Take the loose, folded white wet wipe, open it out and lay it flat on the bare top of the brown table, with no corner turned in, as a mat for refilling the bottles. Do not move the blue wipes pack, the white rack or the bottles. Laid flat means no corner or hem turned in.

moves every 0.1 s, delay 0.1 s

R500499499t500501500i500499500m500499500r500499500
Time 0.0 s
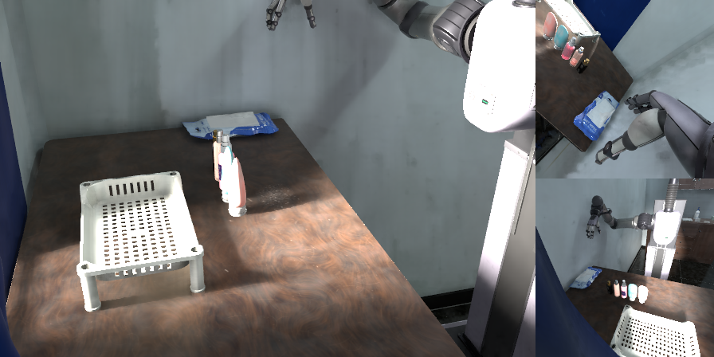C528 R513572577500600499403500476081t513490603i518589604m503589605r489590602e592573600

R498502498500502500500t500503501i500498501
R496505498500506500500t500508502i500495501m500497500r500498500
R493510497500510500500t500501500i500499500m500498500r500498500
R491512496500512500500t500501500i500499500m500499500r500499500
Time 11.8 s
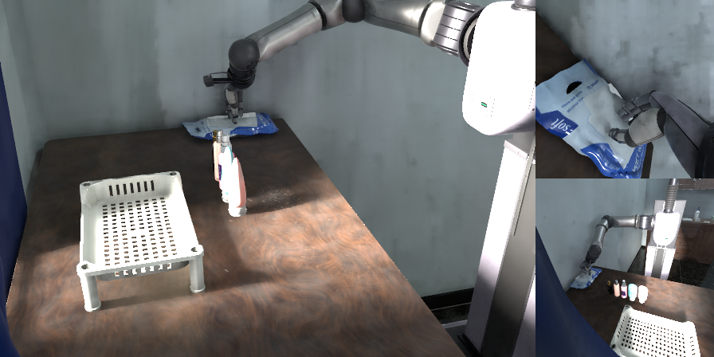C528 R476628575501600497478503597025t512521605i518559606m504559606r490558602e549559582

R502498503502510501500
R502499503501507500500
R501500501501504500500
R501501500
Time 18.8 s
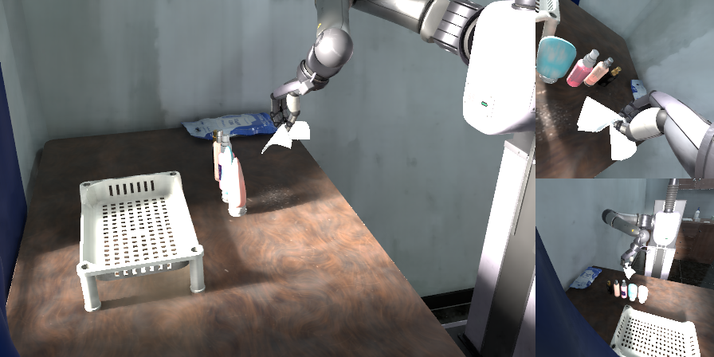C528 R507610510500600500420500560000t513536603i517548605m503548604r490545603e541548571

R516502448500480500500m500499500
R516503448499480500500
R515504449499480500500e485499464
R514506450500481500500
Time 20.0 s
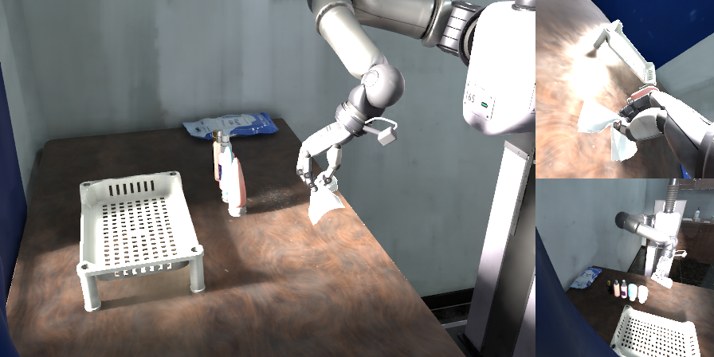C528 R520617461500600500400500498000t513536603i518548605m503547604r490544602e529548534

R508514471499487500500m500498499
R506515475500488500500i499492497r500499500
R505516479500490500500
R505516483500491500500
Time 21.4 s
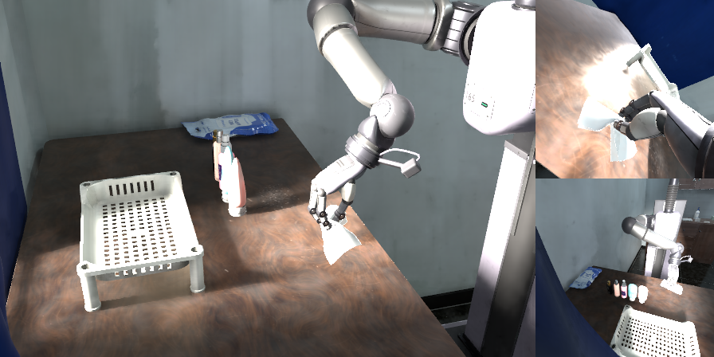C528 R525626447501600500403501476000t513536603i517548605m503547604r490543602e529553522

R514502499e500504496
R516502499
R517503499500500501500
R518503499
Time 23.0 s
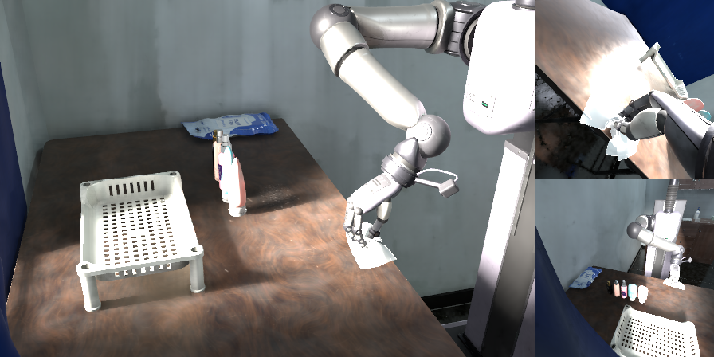C528 R540634446500600499403499475000t513536603i517548605m503547604r490543602e529559515

R507501501t500486501i500509500m500510501r500511500
R508501501t500489501i500505500m500505501r500508500
R507501501t500484501i500513500m500511501r500509500
R506501501t500486501i501512501m500509501r500509500
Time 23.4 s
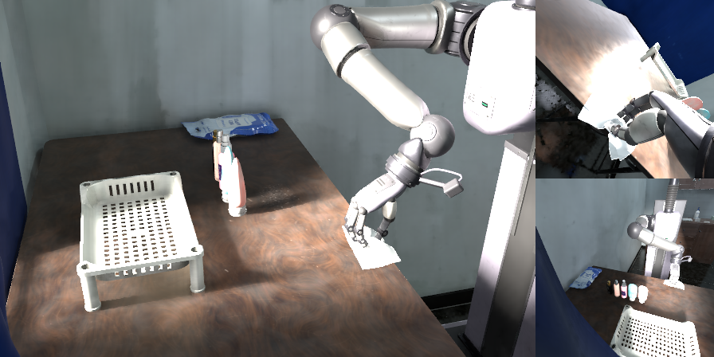C528 R542634447500600499403499475014t513527604i517553605m504554605r490553602e530559514

Rt500487500i501511500m500509500
Rt500497500i501508500m500507500
R501501500t500501500i500505500
Rt500503500i500502500m500503501
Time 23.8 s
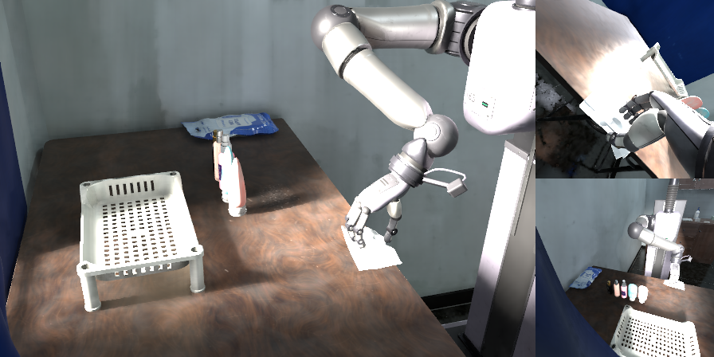C528 R543634447499600499403499475036t513515604i518564605m504562605r490561602e530560513

Rt500506499i499500500m500500501r500498500
Rt500510498i499495500m500498500
Rt501514497i500492499m500496499
hold
Rt501508498i500494499m500496499r500498500
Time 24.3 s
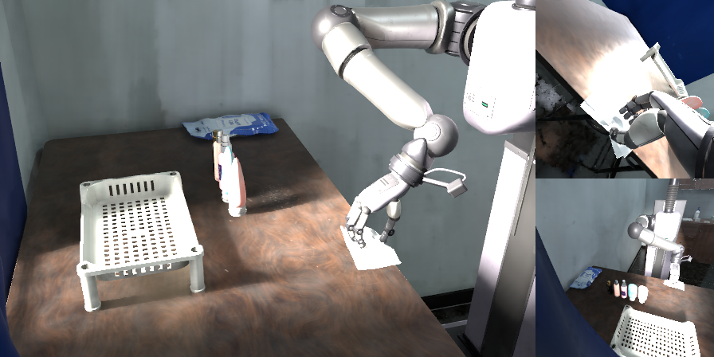C528 R543634447499600499403499475024t513525603i517562605m504562604r490559602e530560513

Rt500502500i500497500m500497500r500497500
Rt499498502i500499501m500498501r500496500
Rt499495502i500501501m500500501
Rm500500501r500497500
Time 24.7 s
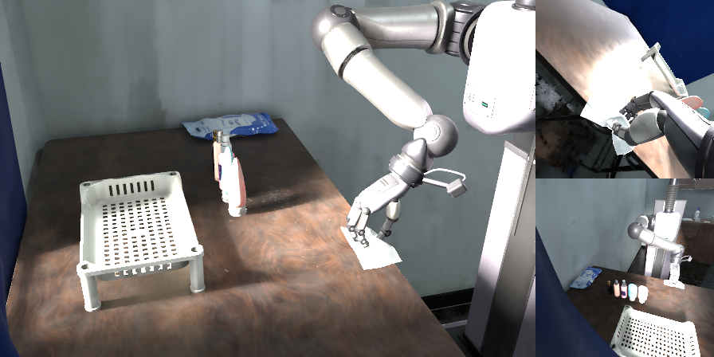C528 R543634447500600499403499475014t514531602i518557604m504558604r490557602e530560513

Rm500499500
Rt500498501r500498500
Rt500498501
R501498500t500497501i500502501m500501501r500501500
R503494501t500492501i500506501m500505501r500507500
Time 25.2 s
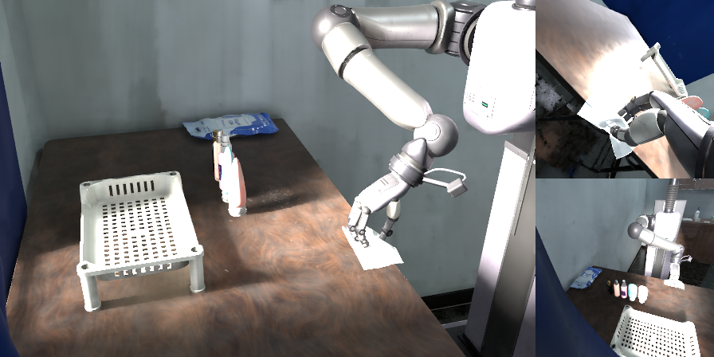C528 R543634447500600499403499475019t513526604i518557605m504557604r490553602e530560513

R503489501500500501500t500488501i500509501m500509501r500510500
R503486502499500503500t500495500i500502500m500503500r500504500
R503488503499500505500t500493500i500504500m500505500r500508500
R503493504498500507500t500499500i500499500m500499500r500502500
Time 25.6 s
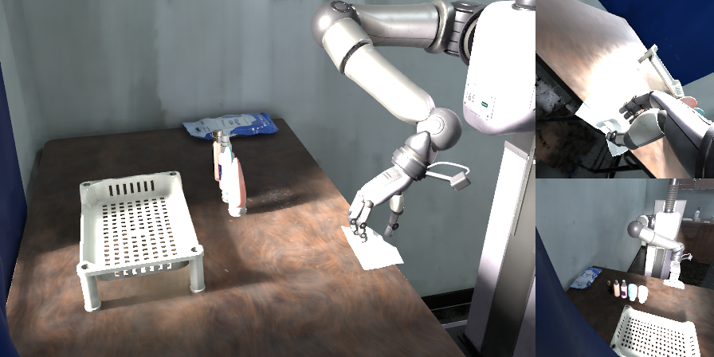C528 R544631447498600498403497475033t513517605i518563606m504563605r490561602e530558514

R503496506498500508500t500496500i500502500m500502500r500505500
R503498507498500510500t500499500i500500499m500500499r500501500
R503497508497500511500i500501500m500501500
R504497509497500512500t500501500i500499500m500499500r500499500
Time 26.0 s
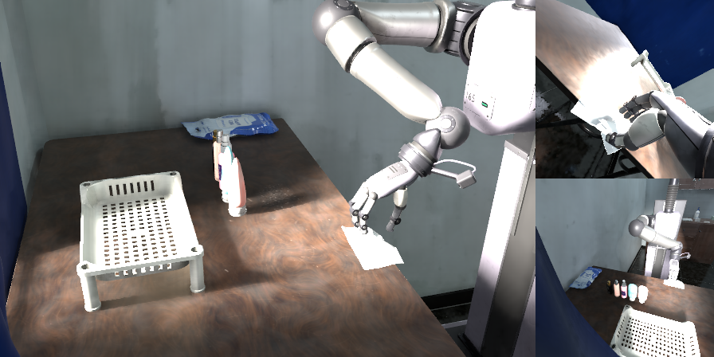C528 R544629449488599496404487475037t513514605i518564605m504564605r490565602e530556512

R504496510497500513500e507490484
R504497511497500514500t500502500r500498500e510485478
R504497511496500514500t500501500i500499500m500499500
R504497510496500514500t500501500i500499500m500499500e512490477
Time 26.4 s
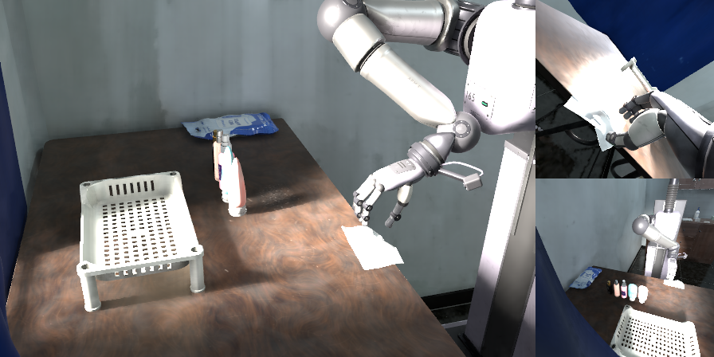C528 R545628453472596492407471476035t513515605i518563605m504563605r490564603e532553507

R503498510497501513500t500501500i500499500
R503498509497501512500i500499500m500499500r500499500
R503499508498500511500i500499500
R503499506498500509500
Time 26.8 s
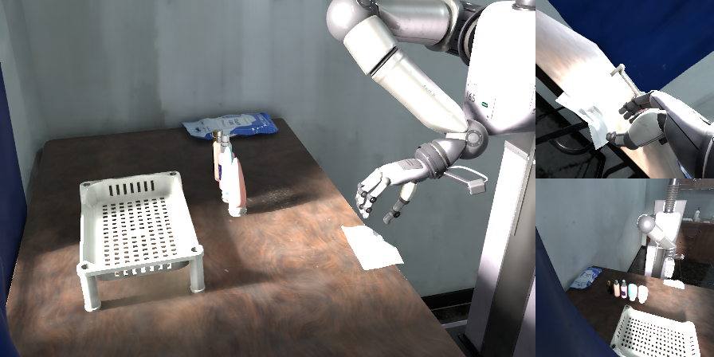C528 R545627456458590488413456478034t513516605i518562605m504562605r490563603e536551500

R502499504498500507500
hold
R501499501500500501500
hold
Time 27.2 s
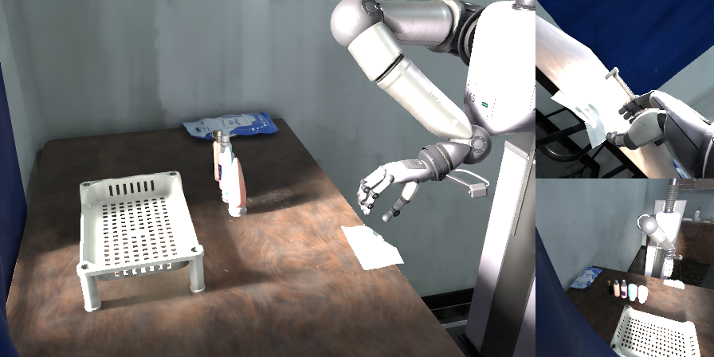C528 R546627458451586487416449479033t513516605i518562605m504562605r490562603e537553497

hold
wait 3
R500501500
hold
R500501500
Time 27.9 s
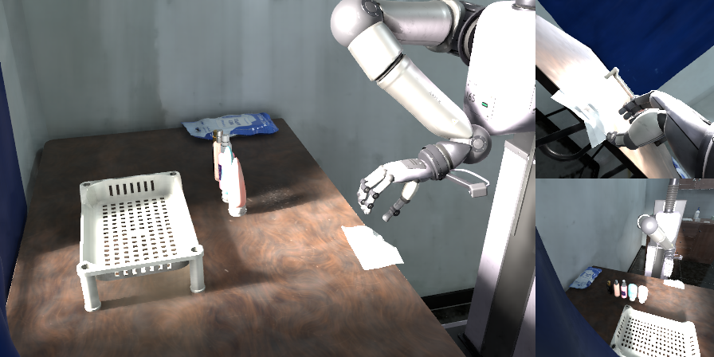C528 R546627458451586487416450479033t513516605i518562605m504562605r490562603e537553497

hold
hold
R500503499t500501500i500499500m500499500r500499500
R499506498m499500500r500498500
R498509497t500505499i500497500m500499500
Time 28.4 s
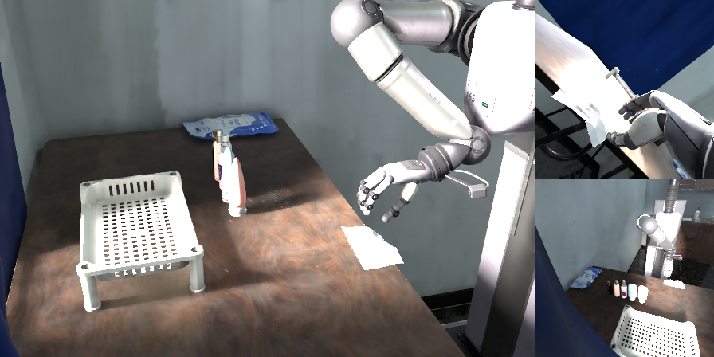C528 R546627458451586487416450479032t513517605i518561605m504562605r490562603e537553497

R497510496t500503500i500498500m500498500r500498500
R497510496500501500500t500505499i500497499
R498508496t499500500i500499500m500498500
R499505497
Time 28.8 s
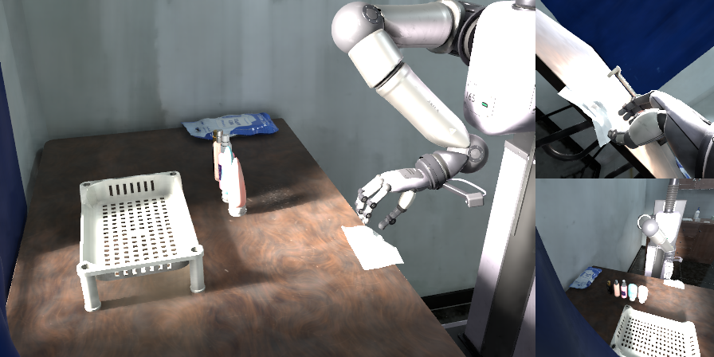C528 R544631456451586487416450479026t513521604i517558605m503560605r490560602e538555496

Ri500501500
Rt500499500
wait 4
R503498500t500497500i500504500m500504500r500503500
R506497499t500495500i500505500m500505500r500505500
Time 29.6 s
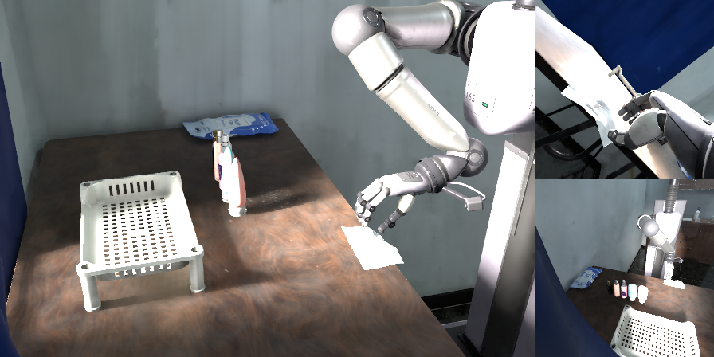C528 R544632456451586487416450479027t512519604i518559605m503559605r490560602e538556495

R506499499t500494500i500506500m500506500r500506500
R505502499
R502505500
R501506500
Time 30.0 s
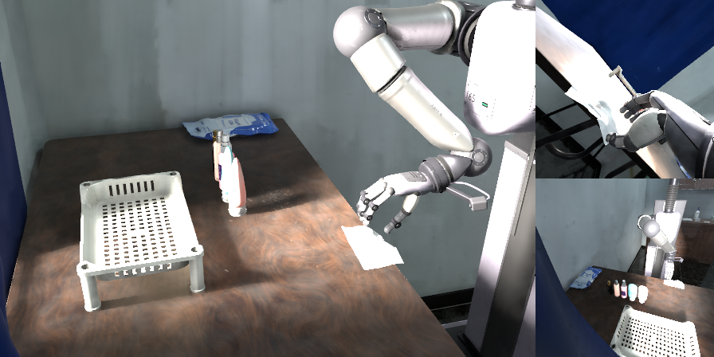C528 R546632456451586487416450479039t512514604i518565605m503565605r490566602e538557494

R499506500
R499506500
R499504500
R499502500
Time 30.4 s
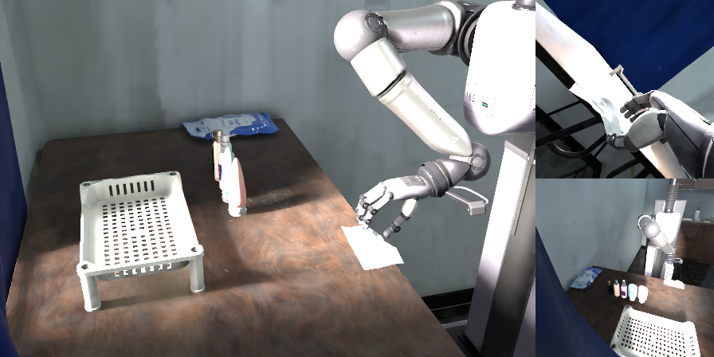C528 R546634456451586487416450479040t512513604i518566605m503566605r490566602e539558493

R497502499
R495504498
R494505498
R494505498
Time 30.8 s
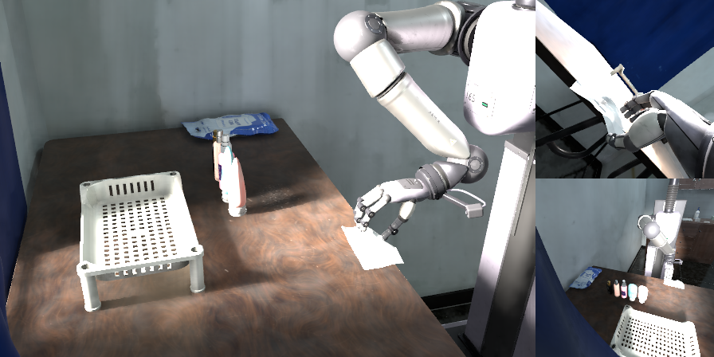C528 R544635455451586487416450479040t512513604i518566605m503566605r490566602e538558493

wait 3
R500500500
hold
hold
R498500500
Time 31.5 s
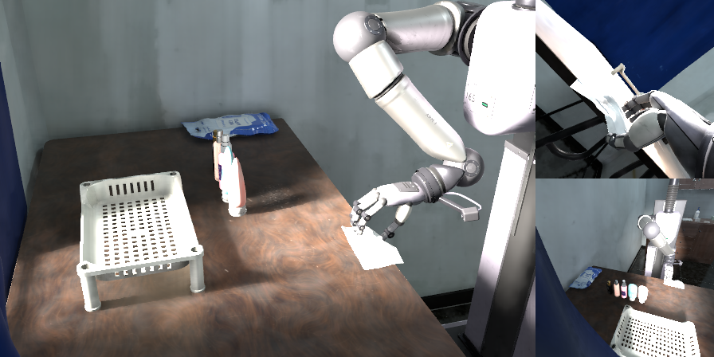C528 R543636455451586487416450479040t512513604i518566605m503566605r490566602e538559494

R496500499
R494500498
R494500498
R496500499
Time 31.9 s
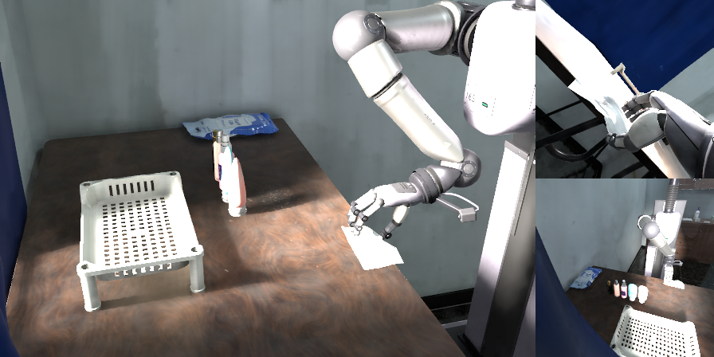C528 R542637455451586487416450479040t512513604i518566605m503566605r490566602e538558494

hold
hold
hold
R500497500
R500495500
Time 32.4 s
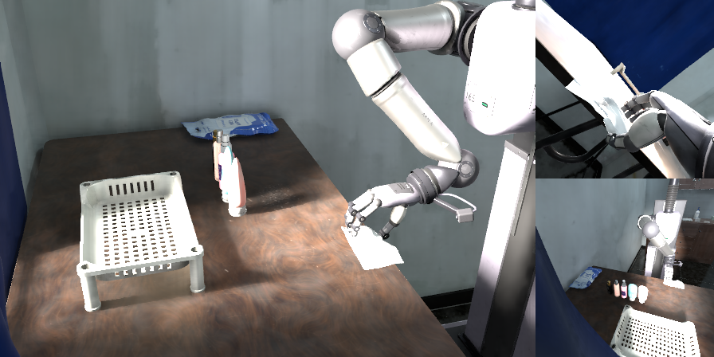C528 R541637454451586487416450479040t512513604i518566605m503566605r490566602e538558494

R500492500
R500491500
R500489499
R500489499
